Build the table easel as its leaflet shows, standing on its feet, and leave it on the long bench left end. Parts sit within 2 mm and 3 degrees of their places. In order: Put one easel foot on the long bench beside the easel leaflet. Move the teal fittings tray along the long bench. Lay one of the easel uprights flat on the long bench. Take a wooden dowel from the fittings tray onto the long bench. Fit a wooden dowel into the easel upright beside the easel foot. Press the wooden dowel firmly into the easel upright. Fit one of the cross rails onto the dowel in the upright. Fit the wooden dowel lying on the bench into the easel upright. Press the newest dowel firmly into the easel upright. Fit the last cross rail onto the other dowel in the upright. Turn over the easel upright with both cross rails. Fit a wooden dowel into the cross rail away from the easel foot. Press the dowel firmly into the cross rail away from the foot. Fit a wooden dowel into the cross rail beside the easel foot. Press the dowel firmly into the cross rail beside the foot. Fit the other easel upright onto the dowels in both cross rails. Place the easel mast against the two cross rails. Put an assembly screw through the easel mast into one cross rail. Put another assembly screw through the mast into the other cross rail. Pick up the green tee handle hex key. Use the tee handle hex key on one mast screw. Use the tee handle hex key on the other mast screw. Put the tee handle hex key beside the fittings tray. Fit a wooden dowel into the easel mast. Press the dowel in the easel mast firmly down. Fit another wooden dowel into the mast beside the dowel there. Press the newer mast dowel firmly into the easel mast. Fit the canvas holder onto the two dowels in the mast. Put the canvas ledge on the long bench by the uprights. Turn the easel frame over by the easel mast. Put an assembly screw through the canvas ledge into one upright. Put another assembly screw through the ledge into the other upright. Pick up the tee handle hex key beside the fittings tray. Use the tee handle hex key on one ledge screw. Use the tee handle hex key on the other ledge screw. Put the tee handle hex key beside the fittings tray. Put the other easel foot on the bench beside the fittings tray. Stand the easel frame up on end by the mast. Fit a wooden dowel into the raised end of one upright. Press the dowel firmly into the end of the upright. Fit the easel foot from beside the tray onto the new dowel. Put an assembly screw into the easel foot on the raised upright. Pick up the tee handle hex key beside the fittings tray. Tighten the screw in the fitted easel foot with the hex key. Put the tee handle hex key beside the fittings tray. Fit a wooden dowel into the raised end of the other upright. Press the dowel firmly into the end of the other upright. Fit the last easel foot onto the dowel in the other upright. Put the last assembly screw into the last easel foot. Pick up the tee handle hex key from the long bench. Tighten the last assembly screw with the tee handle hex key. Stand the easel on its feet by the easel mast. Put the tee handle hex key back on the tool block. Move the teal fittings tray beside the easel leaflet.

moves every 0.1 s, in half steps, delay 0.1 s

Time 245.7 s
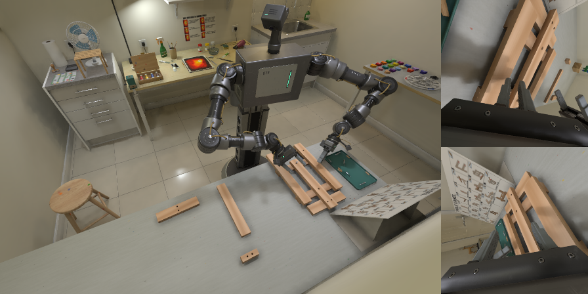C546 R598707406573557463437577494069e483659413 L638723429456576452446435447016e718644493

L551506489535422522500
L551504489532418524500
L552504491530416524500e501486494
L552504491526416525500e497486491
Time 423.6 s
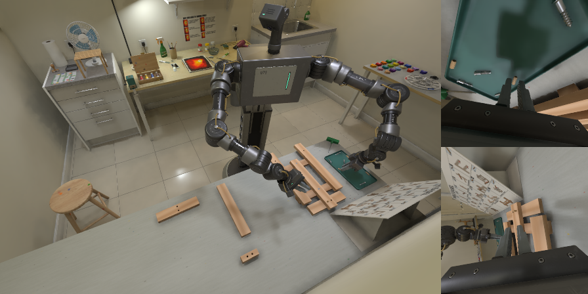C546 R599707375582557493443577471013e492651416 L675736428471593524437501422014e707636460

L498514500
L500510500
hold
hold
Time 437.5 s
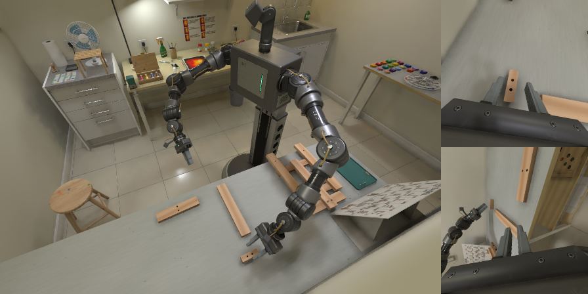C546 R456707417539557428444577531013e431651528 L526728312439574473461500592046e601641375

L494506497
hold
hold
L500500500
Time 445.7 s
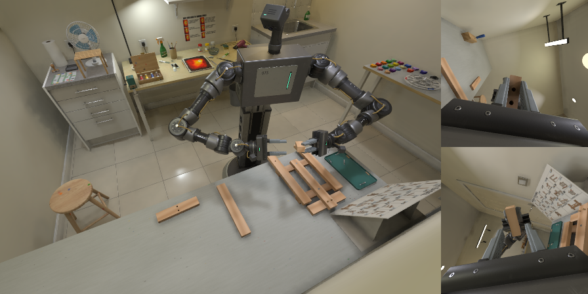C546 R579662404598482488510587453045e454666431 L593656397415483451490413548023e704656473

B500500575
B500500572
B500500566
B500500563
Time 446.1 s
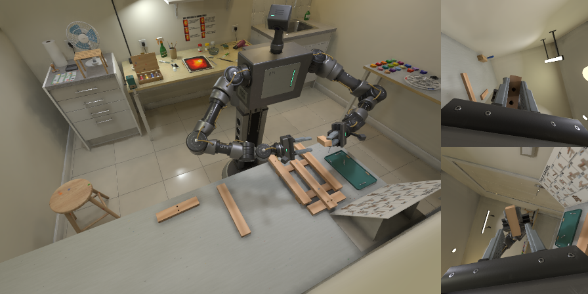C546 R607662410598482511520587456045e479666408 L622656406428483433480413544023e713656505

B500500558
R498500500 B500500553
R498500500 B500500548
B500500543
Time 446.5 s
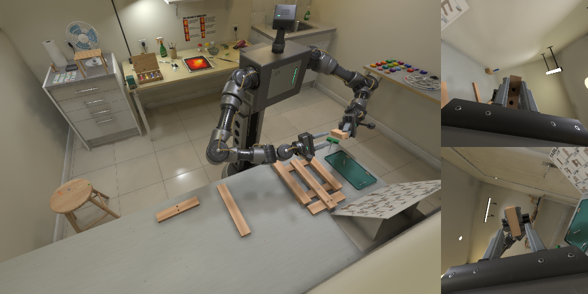C546 R625662417595482526527587460045e495666398 L641656416439483423473413541023e715656524

R498500500 B500500536
Le501494496 B500500531
B500500524
L498500498 B500500517
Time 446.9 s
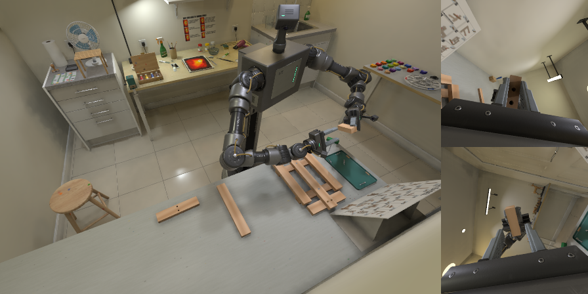C546 R638662425591482537532587463045e513665390 L654655427449483416468413537023e715656543

R496500497 L496500497 B500500511
B500500505
hold
hold
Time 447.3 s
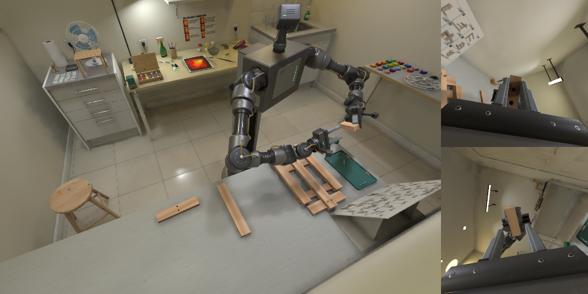C546 R641662427590482540533587464045e515665389 L657656429452483414467413536023e714656546

hold
hold
R508498503
R515496509
R528492515
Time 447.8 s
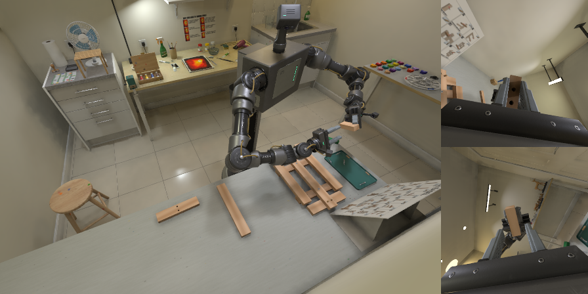C546 R641662427590482540533587464045e517666389 L657656429452483414467413536023e714656546

R539490521
R546490525
R546490525
R537492519
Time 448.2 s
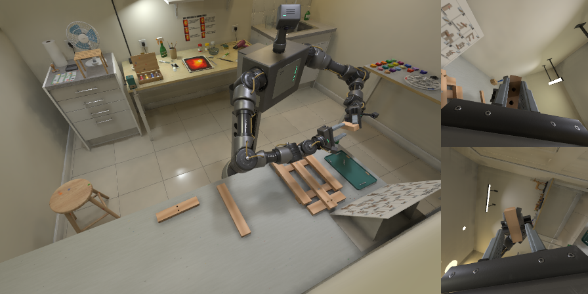C546 R648660431590482540533587464045e523667389 L657656429452483414467413536023e714656546

R523494510
R509498504
hold
hold
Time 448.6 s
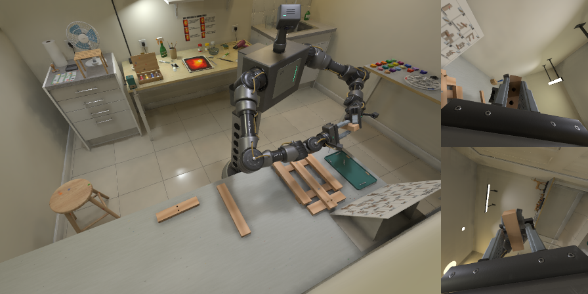C546 R653659433590482540533587464045e529669389 L657656429452483414467413536023e714656546

hold
R500500500498500500460
R500500500498500500460
R498500500500500500460
hold
R500500502500500500470
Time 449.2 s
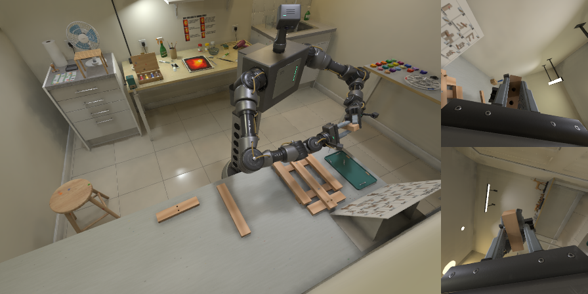C546 R653659433590483540533587464024e529668389 L657656429452483414467413536023e714656546

hold
hold
R500500500
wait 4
L500500500500500500523
hold
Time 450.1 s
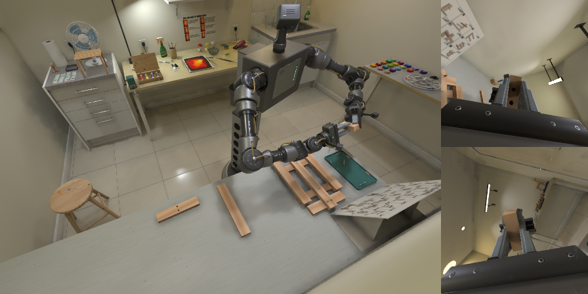C546 R653659433590482540533587464023e529668389 L657656429452483414467413536023e714656546

hold
hold
hold
hold
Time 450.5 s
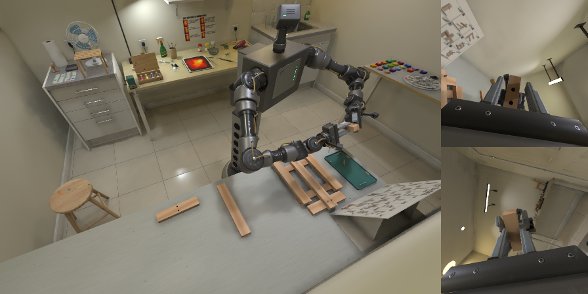C546 R653659433590483540533587464023e529668389 L657656429452483414467413536046e714656546

L503500507
L509502518
R499506494495498503500 L518508536
R497518485486494510500 L529512556500500498500
R493534472476488518500 L534514569504502489500
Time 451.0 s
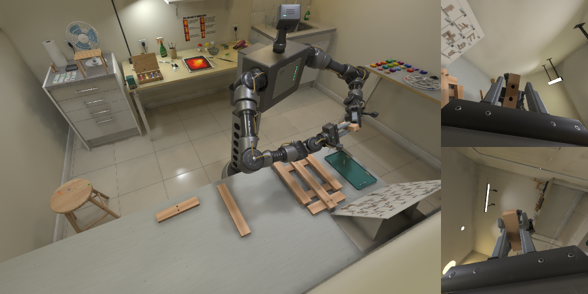C546 R653660432590485541532587462023e529666388 L659657433452483414467413536046e715655553

R487548459465482524500 L534516573510506475500
R483558448458478531500 L528518568517510462500
R480564442456476533500 L523522563523510451500
R480564440455476535500 L520522560526512446500
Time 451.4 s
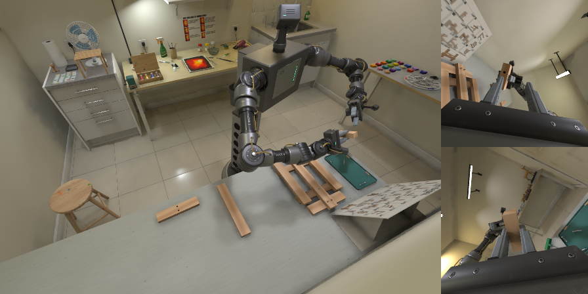C546 R651668426586506551525582448023e528656384 L665660446448495415456416532046e718647564

R480564444456478533500e532416479 L519520562526512444500e511410543
R480562444456478533500 L521520563526514444500e504416533
R480562442455478535500 L523520563526512444500e504422525
R478562439455476535500 L523520563527512442500
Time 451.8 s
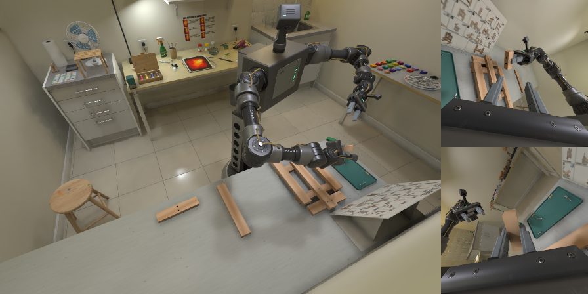C546 R646683413570545556517565426023e536636379 L669664460447534423426436523046e720627575

R478562439456476533500 L525522563526512444500
R479558435456476533500 L527518564527514442500
R479558437455478535500 L529520564529512442500
R477558437455478535500 L530518562529512442500
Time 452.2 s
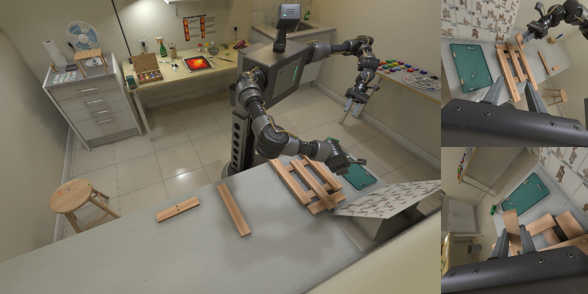C546 R643693402551570550518548414023e546627379 L674668471458561433410461520046e719618578

R475558435454478532500 L530518562526512444500e494436475
R475560433454476532500 L528516560526512446500
R477560433456476533500 L526512558525510450500
R481556434456478533500 L524508545520508459500
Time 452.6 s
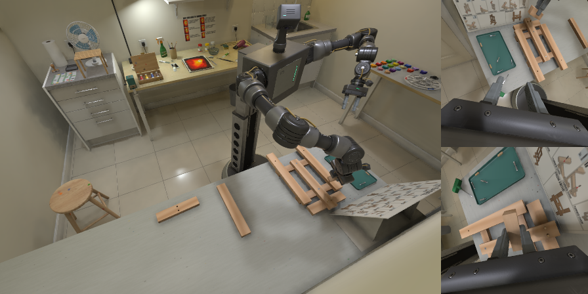C546 R637706387523593528525522406023e567617386 L680672485484585450403496525046e718604573

R483552438458480529500 L517504527513506472500
R485552449465482524500 L508502514507504485500
R488558463474486518500e548540525
R495554481484492509500e529542517 L500500500
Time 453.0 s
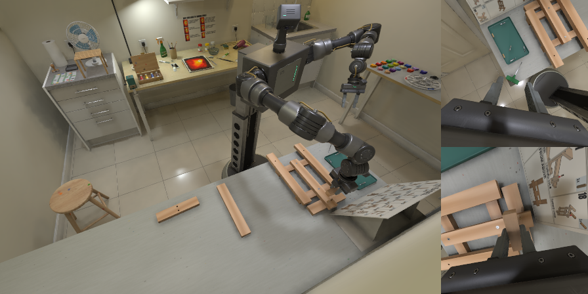C546 R634715376504600507534505406023e578618391 L683672490497590457405511528046e718601570

R497546493493496505500
R500528498
R502514502
hold
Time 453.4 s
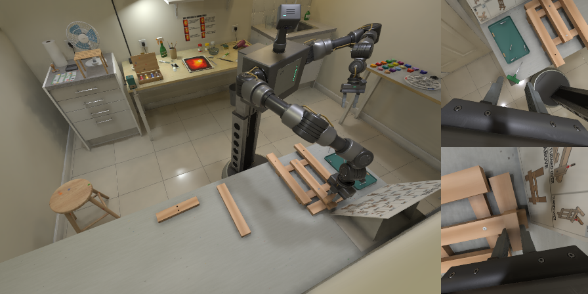C546 R633723373499600500538500407023e583624394 L683672490498591458405511529046e718600569

hold
hold
R500502500
R500504502
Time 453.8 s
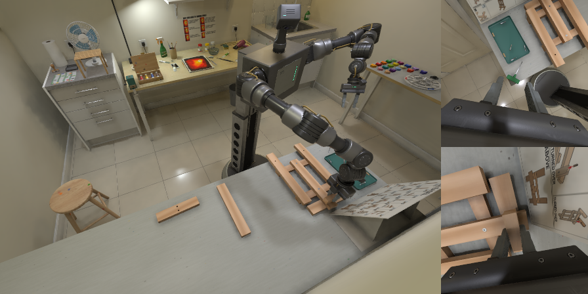C546 R634724373499600500538500407023e583625394 L683672490498591458405511529046e718600569

R500508502
R500510502
R500512500
R500514500
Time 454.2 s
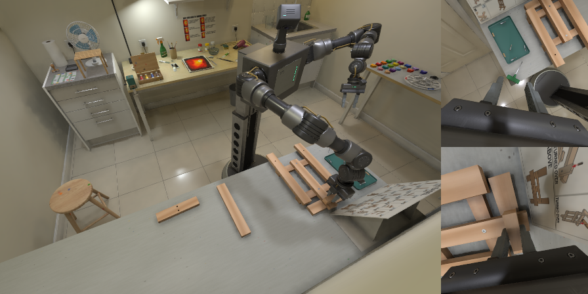C546 R634726373499600500537500407023e583626394 L683672490498591458405511529046e718600569

R498520502
R498528502
R500534502
R500540502
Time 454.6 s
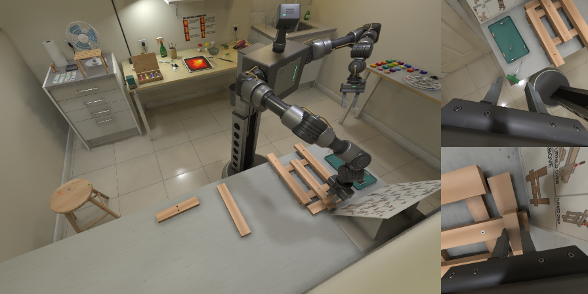C546 R634727373500600499537500407023e584627395 L683672491498591458405511529046e718600569

R500544502e501538504
R500546502e499542504 L503502494
R500548502
hold
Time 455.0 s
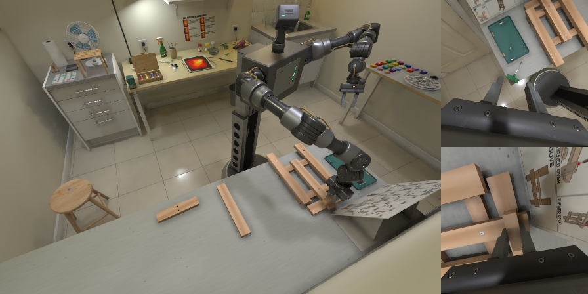C546 R634728373500600499537499407023e584630395 L683672491498590457405511528046e718601569

R500546502
hold
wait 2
R500538502
R500532502
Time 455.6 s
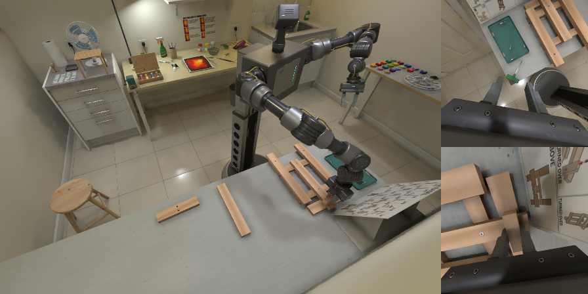C546 R634728373500600499537499407023e584631395 L682672491498590457405511528046e718601569

R502520502
R502510502
R500504502
R500500502
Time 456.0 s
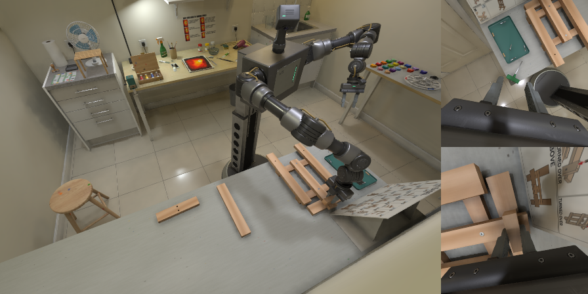C546 R634728373500600499537499407023e583630395 L683672490498591458405511529046e718601569

R500498502
hold
hold
R500498502502500500521
hold
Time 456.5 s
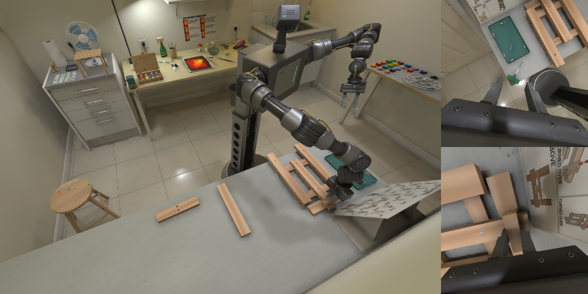C546 R634728373500600499537500407023e583629394 L683672490498591458405511528046e718601570

hold
hold
R498500500500500500500
hold
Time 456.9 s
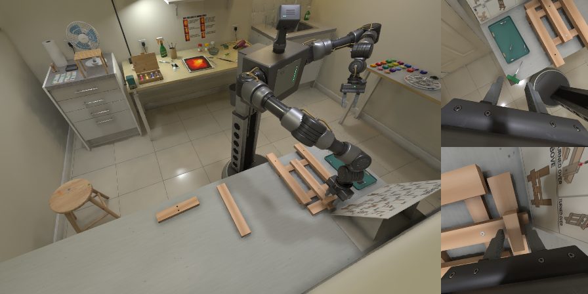C546 R634728374500600500537500407044e583629394 L683672490498591458405511528046e718601569

R498496500
R500484500
R500466498
R500448498
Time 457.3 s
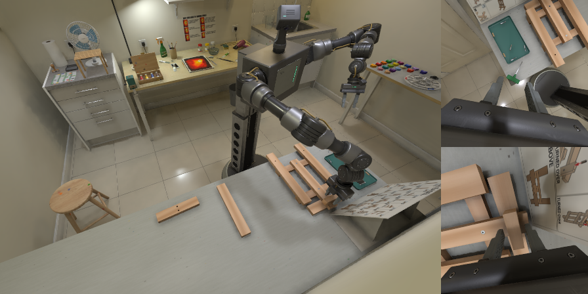C546 R634726373500600500537500407044e582628394 L683672490498591458405511529046e718601569

R500436500
R500430500502500498500
R498444500
R498470500
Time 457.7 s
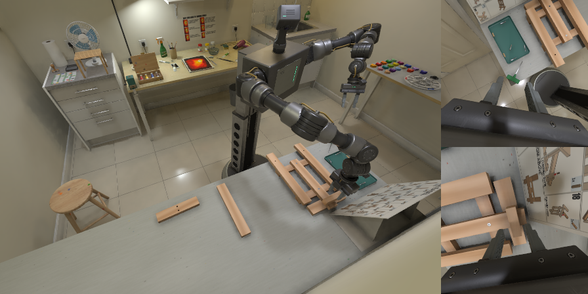C546 R634713373501600500537500407044e580620392 L683672490498591458405511529046e718601569

hold
hold
hold
hold
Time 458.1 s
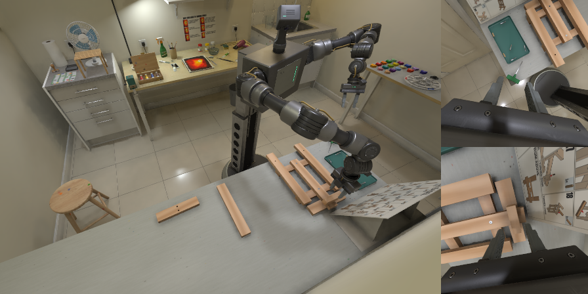C546 R634711373500600501537500407044e579618392 L683672490498591458405511529046e718601569

R498520502500500500460
R498540502500500500460
R500550500500500500460
R502542500500500500465
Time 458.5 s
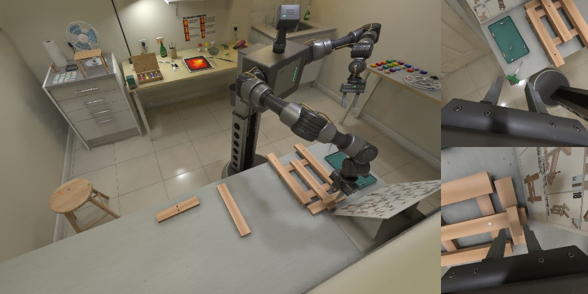C546 R633716374500600501537501407028e580620392 L683672490498591458405511529046e718601569

R502530500
R500518500
R500508500
hold
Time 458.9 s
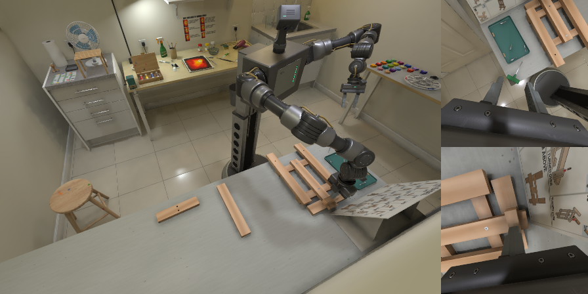C546 R634722374500600501537501407000e581625393 L683672490498591458405511529046e718601569

hold
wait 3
R498502500
R498504500
R498510500
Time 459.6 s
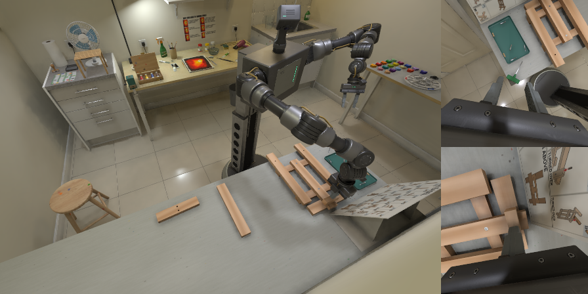C546 R634722374500600501537501407000e581625393 L683672490498591458405511529046e718601569

R500512500
R500516500
R500516500
R500520502
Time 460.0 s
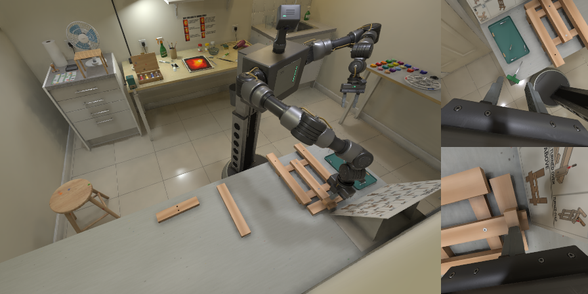C546 R634724373501600500537500407000e582627393 L683672490498591458405511529046e718601569

R500526502
R500532502
R500538502
R502540502502498500500
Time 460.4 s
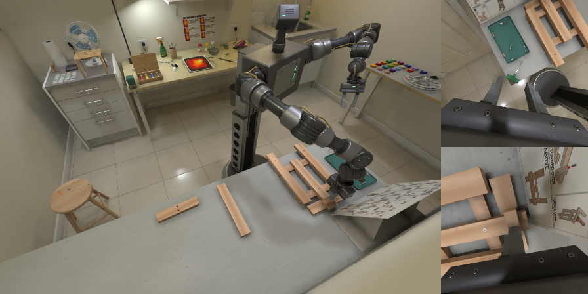C546 R634724373500600500537499407000e582627394 L683672491498590457405511528046e718601569

R502542500
hold
hold
R502536500
R502528500
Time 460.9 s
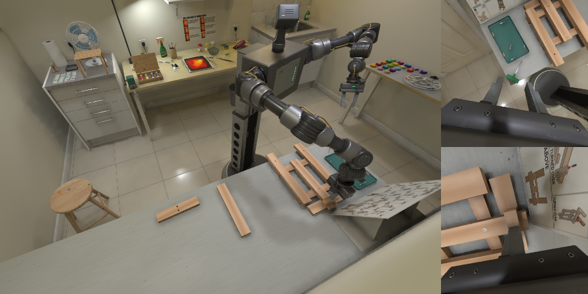C546 R634724373500600500537500407000e583627394 L682672491498590457405511529046e718601569

R502516500
R502502502
R502488500
R502474500
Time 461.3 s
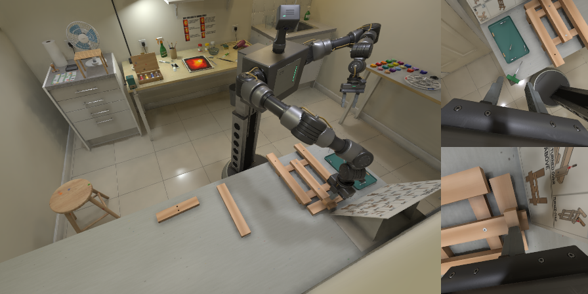C546 R634724373500600500537500407000e582627393 L683672490498591458405511528046e718601569

R498470500
R498478502
R498490502 L498500500
R500496500
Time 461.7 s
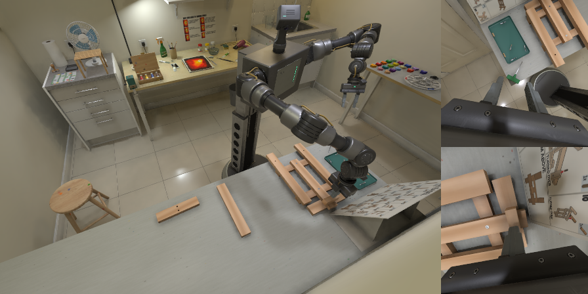C546 R634719374500600500538500408000e581623393 L683672490498591458405511528046e718601569

R500500498
hold
hold
R502480502500502500500
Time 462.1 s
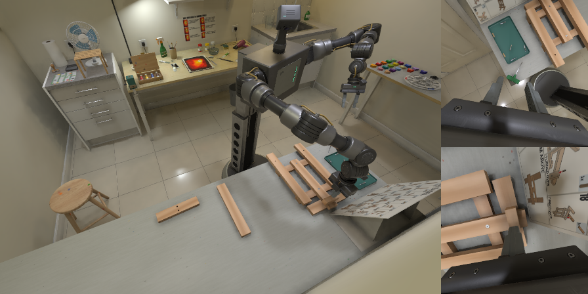C546 R634719373500600501538500408000e581623393 L683672490498591458405511529046e718601569

R502468502
R502492500
R502532502
R502544502
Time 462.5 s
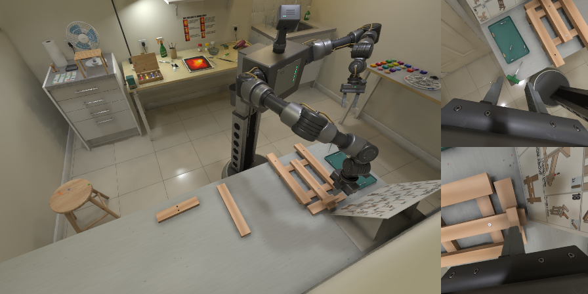C546 R634715374500600501537500407000e580621392 L683672490498591458405511529046e718601569

R500534500498500500500
R500516498
hold
hold
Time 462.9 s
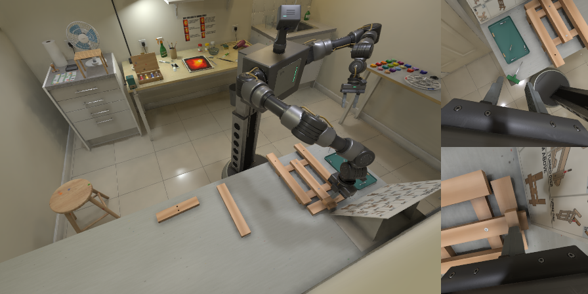C546 R634722374500600500537500407000e582625393 L683672490498591458405511529046e718601569

hold
hold
hold
R500502500
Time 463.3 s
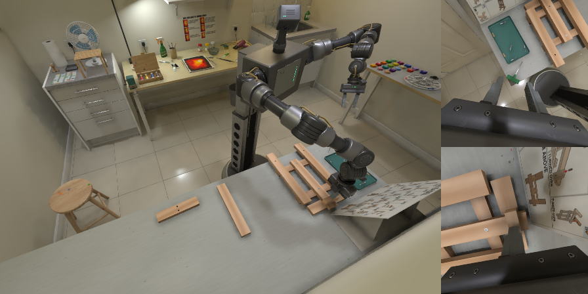C546 R634722374500600500537500407000e582625393 L683672490498591458405511529046e718601569

R500506500
R498510500
R498514500
R498516500
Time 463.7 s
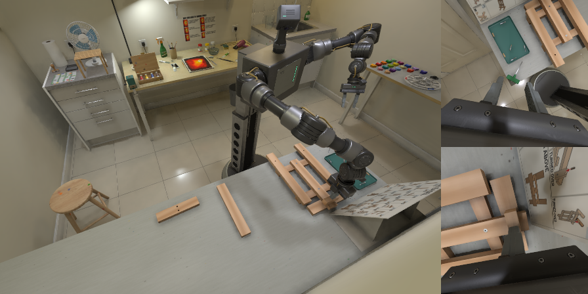C546 R634724374500600500537500407000e582626393 L683672490498591458405511529046e718601569

R498518500
R500526500
R500532500
R500538500
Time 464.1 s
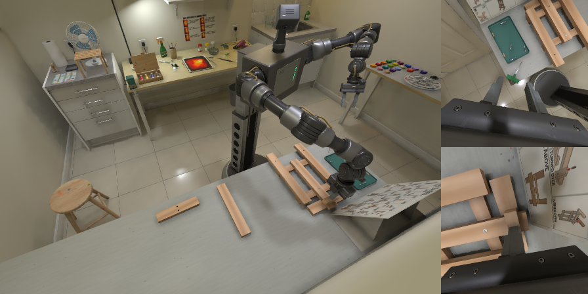C546 R634724374501600499537499407000e582627394 L683672491498591458405511528046e718601569

R498544500
R500546500
R500550500 L505502493
hold
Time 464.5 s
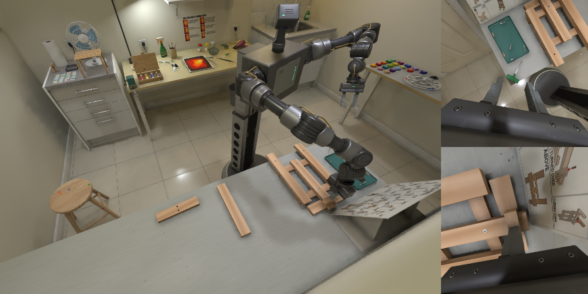C546 R634724374501600499537499407000e583628394 L682672491498590457405511528046e718601569

hold
R500542500
R500534500
R500520500
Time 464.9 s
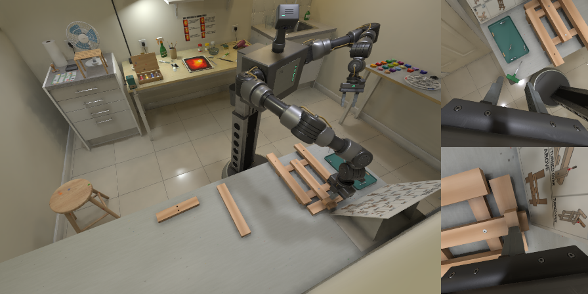C546 R634724374500600499537499407000e583628394 L683672491498590457405511529046e718601569

R500504500
R502490500
R500476500
R498470500 L498500500
